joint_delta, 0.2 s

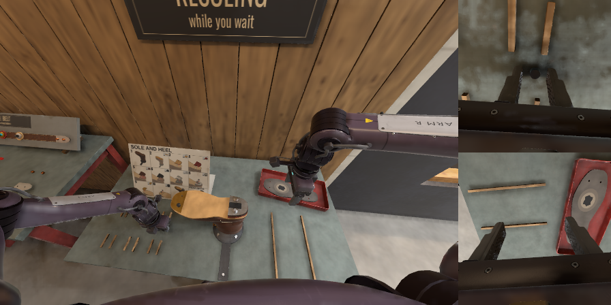R joints 122 58 -126 126 -73 8 74, 385 -243 309, 0 0 -100, 98 -17 0, 80. L joints 72 50 -125 91 -41 -12 -60, 384 293 18, 0 0 -100, -17 -99 0, 32. Torso joints 849. Base. Camera 135 -6 799, 68 -5 -74, -7 -100 0

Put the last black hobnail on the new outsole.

L495497500494505500498500 B500500500
